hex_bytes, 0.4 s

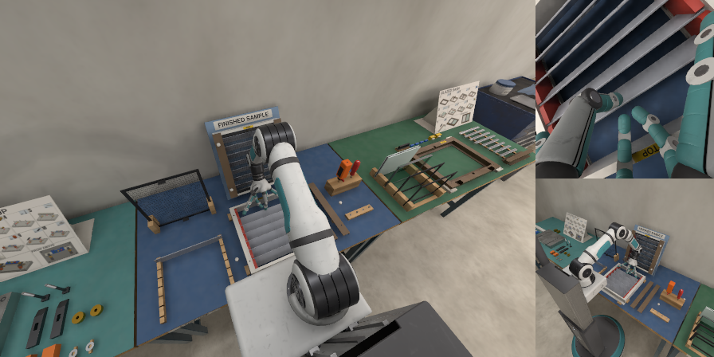R -17 869 544, 17 83 -52, -31 55 77, 20, tips 0 -18 147, 112 -36 130, 11 14 147, -11 15 147, -110 -36 131. Base. Camera 922, 0 77 64, 100 0 0

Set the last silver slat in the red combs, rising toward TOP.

80E7E47D4800800800E16800800800800800800800800800800800800800800800800800800
